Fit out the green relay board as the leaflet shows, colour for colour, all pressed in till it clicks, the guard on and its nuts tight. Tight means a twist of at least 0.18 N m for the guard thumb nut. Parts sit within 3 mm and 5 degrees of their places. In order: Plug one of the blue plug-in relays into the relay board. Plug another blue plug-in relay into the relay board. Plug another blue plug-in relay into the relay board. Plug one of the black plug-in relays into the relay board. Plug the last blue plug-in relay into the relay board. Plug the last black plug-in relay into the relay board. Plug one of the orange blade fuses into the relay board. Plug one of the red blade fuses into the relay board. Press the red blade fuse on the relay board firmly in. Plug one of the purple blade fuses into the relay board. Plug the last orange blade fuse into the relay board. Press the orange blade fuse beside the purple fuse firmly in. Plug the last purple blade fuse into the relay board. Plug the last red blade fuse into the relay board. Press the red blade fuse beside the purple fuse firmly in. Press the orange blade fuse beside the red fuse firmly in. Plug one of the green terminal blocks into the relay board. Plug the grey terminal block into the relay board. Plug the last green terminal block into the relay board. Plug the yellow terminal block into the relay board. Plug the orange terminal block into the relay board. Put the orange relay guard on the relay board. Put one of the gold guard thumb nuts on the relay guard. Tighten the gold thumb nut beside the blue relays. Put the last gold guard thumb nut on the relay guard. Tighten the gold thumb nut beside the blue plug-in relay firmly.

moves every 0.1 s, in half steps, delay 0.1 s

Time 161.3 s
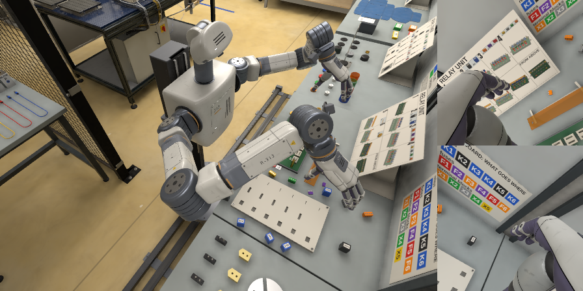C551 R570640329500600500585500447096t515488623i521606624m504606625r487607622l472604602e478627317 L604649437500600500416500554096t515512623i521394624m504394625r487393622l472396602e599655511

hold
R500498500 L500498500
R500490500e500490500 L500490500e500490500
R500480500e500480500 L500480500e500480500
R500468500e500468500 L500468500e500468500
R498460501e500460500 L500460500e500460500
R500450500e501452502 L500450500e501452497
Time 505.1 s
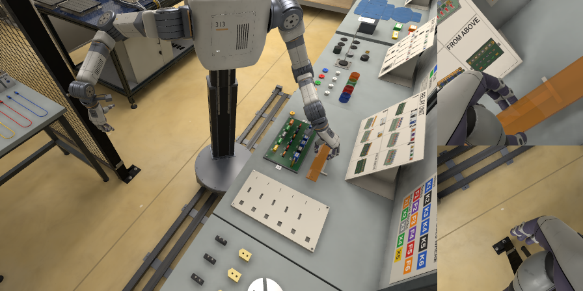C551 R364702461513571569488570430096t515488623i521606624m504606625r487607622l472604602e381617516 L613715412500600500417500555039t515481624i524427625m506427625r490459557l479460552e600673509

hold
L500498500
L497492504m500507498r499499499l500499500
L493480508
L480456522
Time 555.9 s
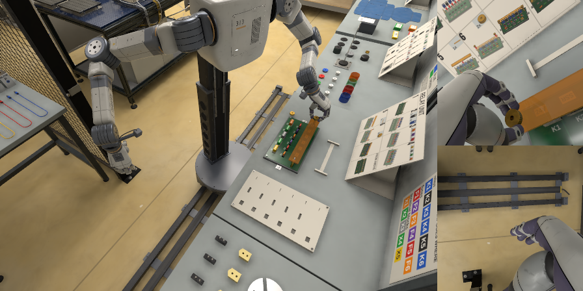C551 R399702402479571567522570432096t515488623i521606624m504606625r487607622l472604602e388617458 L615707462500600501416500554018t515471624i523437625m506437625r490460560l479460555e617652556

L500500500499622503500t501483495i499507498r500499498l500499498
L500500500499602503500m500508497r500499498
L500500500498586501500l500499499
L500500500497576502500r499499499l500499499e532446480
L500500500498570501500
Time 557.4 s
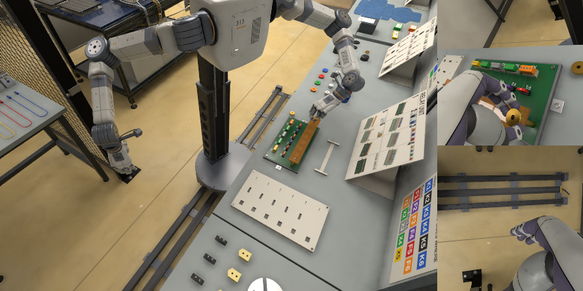C551 R399702402479571567521570432096t515488623i521606624m504606625r487607622l472604602e388617458 L616707462500600499599500517018t516470624i524437625m506438625r490457556l478458551e638631538

L500500500502632499500e502506393
L498500501502632499500t499484495
L498500501503632498500
L500500500503622498500e493496430
L500500500501598497500e500482447
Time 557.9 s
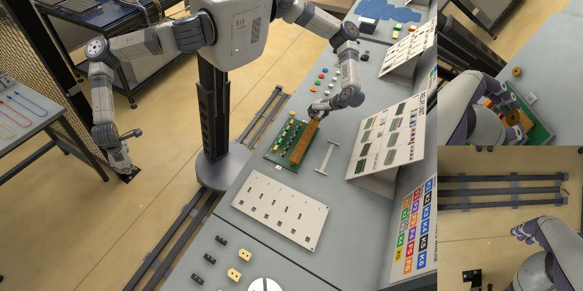C551 R399702402479571567521570432096t515488623i521606624m504606625r487607622l472604602e388617458 L616707461499600499560500420018t516470624i524437625m506438625r490457556l478458551e638632514

L500500500501564497500e505474463
L500500500502532499500t499486496i499507498
L500500500502512499500t499489497i499505499m500505499
hold
Lm500505498
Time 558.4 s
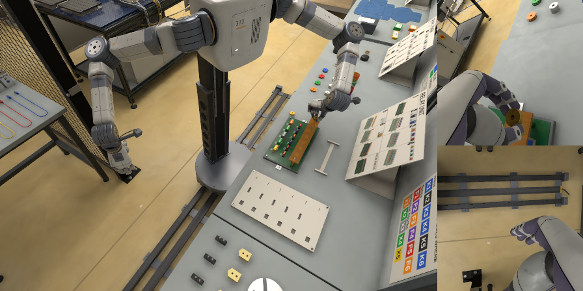C551 R399702402479571567521570432096t515488623i521606624m504606625r487607622l472604602e388617458 L616707461500600500514500401018t515470624i524437625m506437625r490457556l478458551e638629506

L500500500500498500500t499491498i499505499m500505498
L500500500500482500500t500496499i500502499m500502499
L500500500500460500500t500501500i500499500m500499500
L500500500500424500500t500503500i500497500m500497500
L500500500500394500500t501504500i500495500m500495500
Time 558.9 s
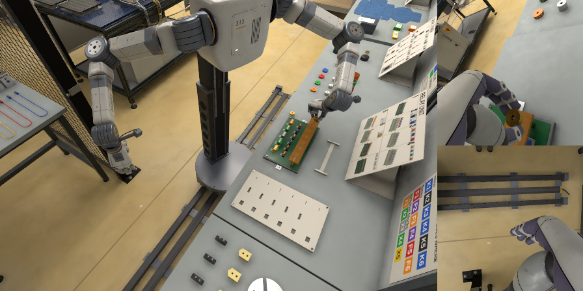C551 R399702402479571567521570432096t515488623i521606624m504606625r487607622l472604602e388617458 L616707461500600500525500403020t514471624i524436626m506436625r490457556l478458551e638629507

L501500502500376500500t501508500i500491500m500491500r500502504l500501503e508500571
L501500502498372501500t500506500i500493500m500494500
L501500502498370501500t500503500i499497500r500502507l501502506
L501500502498370501500r500500504l501501503e502484606
L501500502500370500500r500500504l500500503
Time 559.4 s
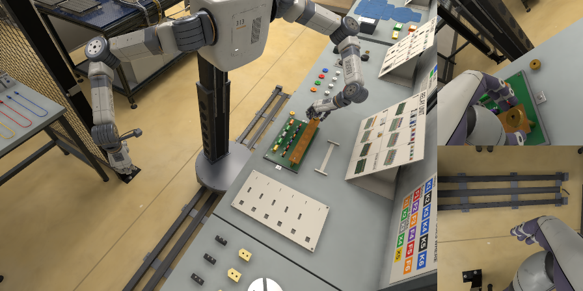C551 R399702402479571567521570432096t515488623i521606624m504606625r487607622l472604602e388617458 L616707461500600500595500468036t515479624i524427626m506428625r490459560l478460554e639630524

L500500500500370500500l500500502
L498500501498380501500r500500502
L500500500497394499500
L500500500497404499500r500501501l501500501
L500500500499418498500r500501501
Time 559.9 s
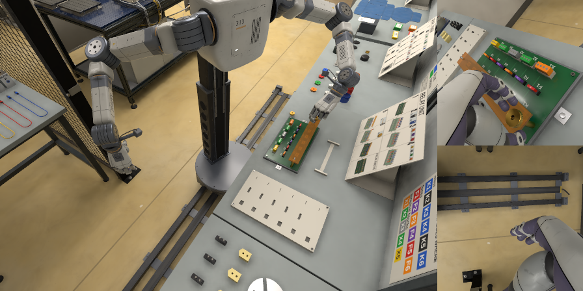C551 R399702402479571567522570432096t515488623i521606624m504606625r487607622l472604602e388617458 L616707462500600501576500565036t515479624i523428626m506428625r490459565l478460558e638623548

L498500501497428499500i501500500
L497500499498434501500r500500501l500501501
L496500500498436501500e481516531
L497500499500434500500e471538534
L500502500500430500500
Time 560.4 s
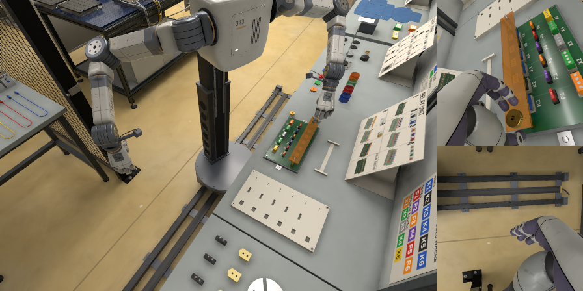C551 R399702402479571567521570432096t515488623i521606624m504606625r487607622l472604602e388617458 L616707462500600500523500597036t515479624i524428626m506428625r490460566l479461559e635621557

L503500501499428498500i499500500
L502500499499418498500
L501502497502398499500
L501500497500392500500
L502500499499410498500i500499500
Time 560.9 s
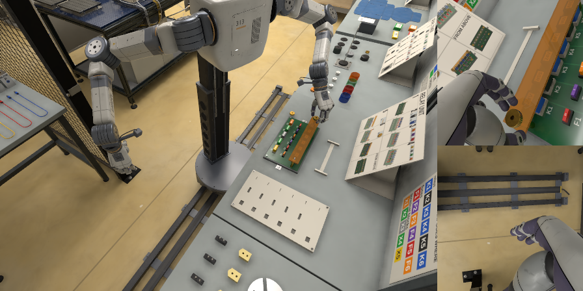C551 R399702402479571567521570432096t515488623i521606624m504606625r487607622l472604602e388617458 L615707462499600500457500590036t515479624i523428625m506428625r490460566l479461560e627634561

L501500502501440497500
hold
L500502500502490499500
hold
hold
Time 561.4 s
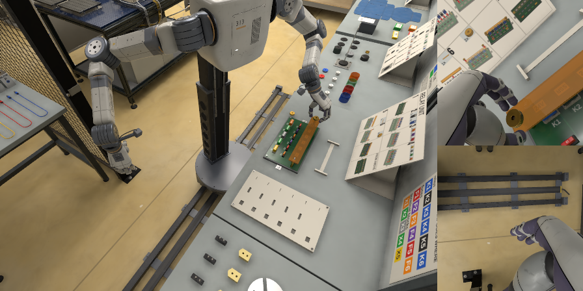C551 R399702402479571567521570432096t515488623i521606624m504606625r487607622l472604602e388617458 L616707462500600499422501562036t515479624i523428625m506428625r490460566l479461560e620647557

Lt500495500i500505500m500505500
Lt500488500i500512500m500512500
Lt500488500i500512500m500512500
Lt501492498i500504499m500503499r500500499l500500499
L500500500t502480493i499506497m500506496r500500497l501499498
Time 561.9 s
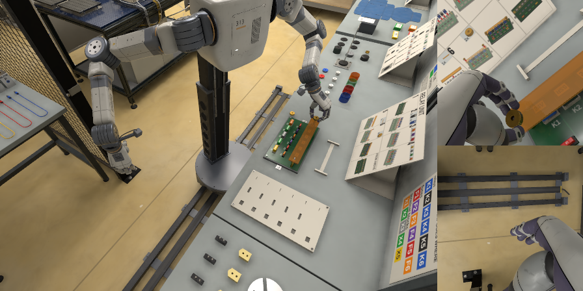C551 R399702402479571567521570432096t515488623i521606624m504606625r487607622l472604602e388617458 L615707462500600500422501562020t515472625i524437626m506437626r490460566l479461560e620648557

Lt504468485i498513494m499512492l501500497
Lt504467485i498515494m499514493r500500497l501499497
Lt504466484i497517493m499517492r500500497
Lt504466485i497517494r500500497l500500498
L503498496500506500500r500500497l500500498
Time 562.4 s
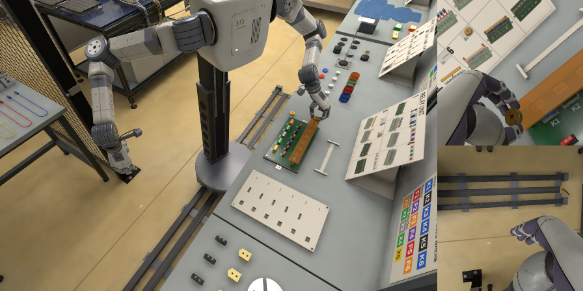C551 R399702402479571567522570432096t515488623i521606624m504606625r487607622l472604602e388617458 L615707462500600500422500562016t515469623i524437625m505437624r490460562l479460556e620648557

L502498499500516500500m501516493r500500497l500500498
L502498499500532500500
L502498499500548500500m501514493r500499497l500499498
L502498499500560500500t502469487i497515495m501513494
L502498499500564500500t501470487i497514495l500499498
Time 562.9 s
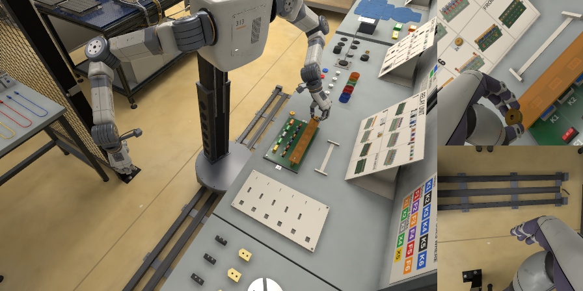C551 R399702402479571567521570432096t515488623i521606624m504606625r487607622l472604602e388617458 L615707462500600500435500576016t516469624i524438625m505438624r490460558l479460553e623642559

L501498497498566501500r499499499l500499499
L501500497498566501500
L499500498498564501500
L499500498500562500500t501470488m500512495r500498499
L499498498500548500500
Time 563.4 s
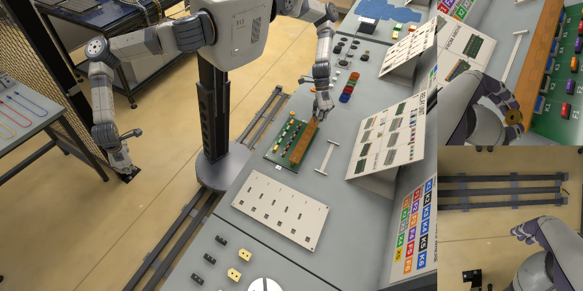C551 R399702402479571567521570432096t515488623i521606624m504606625r487607622l472604602e388617458 L616707462500600500484500599016t516469624i523437625m506438624r490458556l478458551e630629561

L499498498498530501500
L499498498498514501500t500471488i498514495
hold
hold
hold
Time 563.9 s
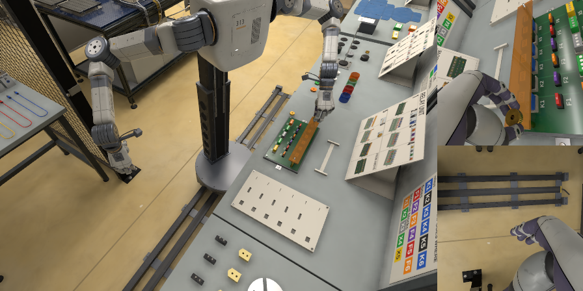C551 R399702402479571567521570432096t515488623i521606624m504606625r487607622l472604602e388617458 L616707462500600500508500600017t516469624i524438625m506437625r490457556l478458551e632624560

L499498498500506500500
L499498498500512500500
L499500498500526500500
L499500498500540500500
L499500498500548500500
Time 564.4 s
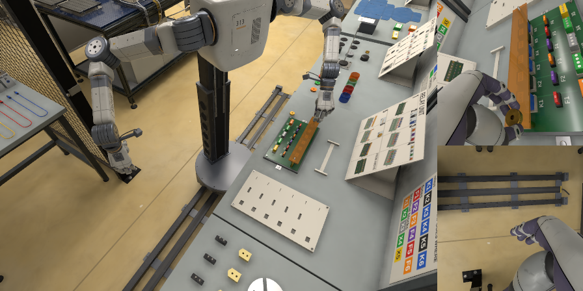C551 R399702402479571567521570432096t515488623i521606624m504606625r487607622l472604602e388617458 L616707462500600500517500599017t515469624i524438625m506437625r490457556l478458551e633624559

L501500497500546500500
L499498498501536502500
L498498497501522502500
L498498497500510500500
L499498498500504500500
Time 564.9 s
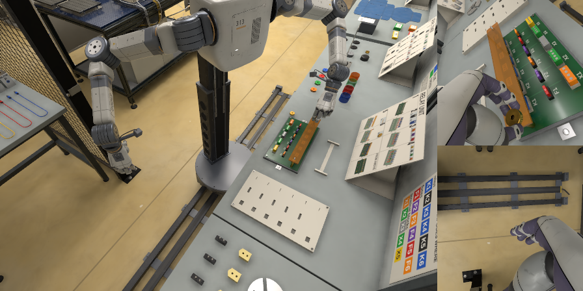C551 R399702402479571567521570432096t515488623i521606624m504606625r487607622l472604602e388617458 L616707462500600500547500588017t515469624i524438625m506438625r490457556l478458551e635623555

Lt501472489i498512496
hold
hold
L499498498500504500500
L499500498500512500500
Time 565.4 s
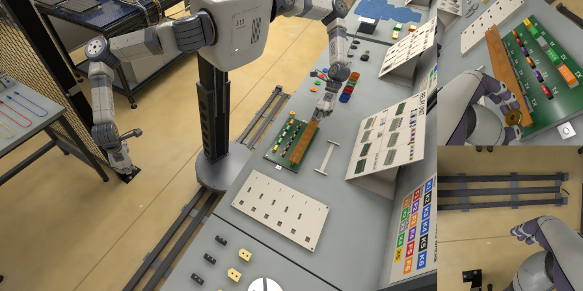C551 R399702402479571567521570432096t515488623i521606624m504606625r487607622l472604602e388617458 L616707462500600500548500587017t515469624i524438625m507438625r490457556l478458551e635623555

L499500498500526500500
L499498498500540500500
L498498497500548500500e507512471
L499500498500548500500
L499500498500536500500
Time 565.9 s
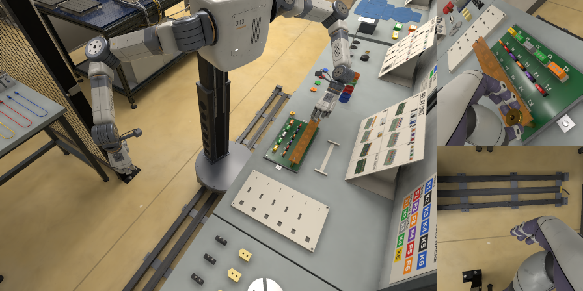C551 R399702402479571567521570432096t515488623i521606624m504606625r487607622l472604602e388617458 L616707462500600499568500574017t515469624i524438625m507438625r490457556l478458551e636625552

L499498498500522500500
hold
L497500499503504501500
hold
hold
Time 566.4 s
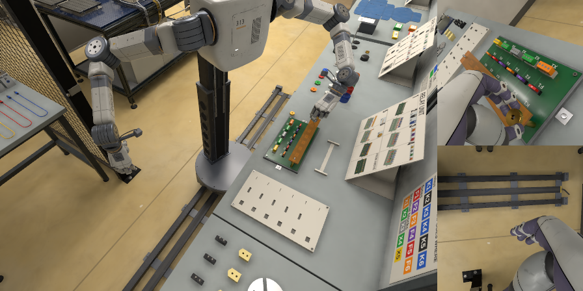C551 R399702402479571567521570432096t515488623i521606624m504606625r487607622l472604602e388617458 L616707462500600499580501561017t516469624i524438625m507438625r490457556l478458551e636626548

hold
L497500499500506500500
L497500499500512500500
L497498499500526500500
L497498499500540500500
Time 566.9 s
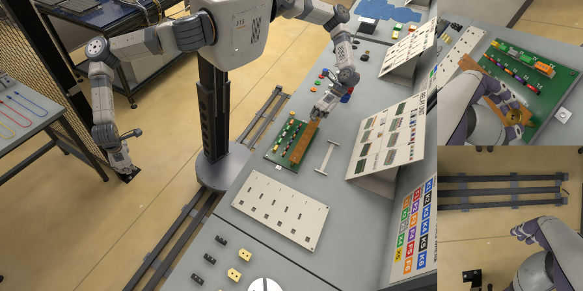C551 R399702402479571567521570432096t515488623i521606624m504606625r487607622l472604602e388617458 L616707462500600500583500556017t516469624i524438625m507438625r490457556l478458551e636627548

L499500498500548500500
L497500499502548499500
L497498499502536499500
L498500501503524501500
Lt497472488i497513495m499510495
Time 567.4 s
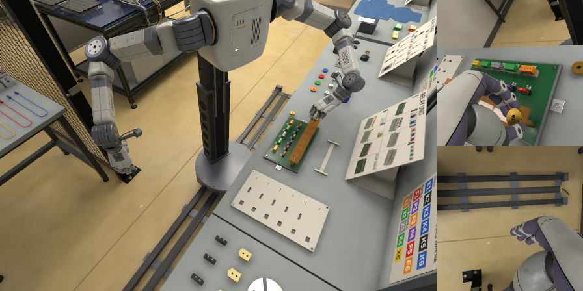C551 R399702402479571567521570432096t515488623i521606624m504606625r487607622l472604602e388617458 L616707461500600499597500526016t518469624i524437625m506439625r490457556l478458551e637630540

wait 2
Lt496471488i498515495m500511495
Lt496469486i498516494m500512494
Lt498484495i499508498m500506498
Lt501500500i499500500m500501500
Lt500502500i500498500m500498500
Lt500504500i500496500m500496500
Lt498508500i500491500m500491500r500501502l500501501
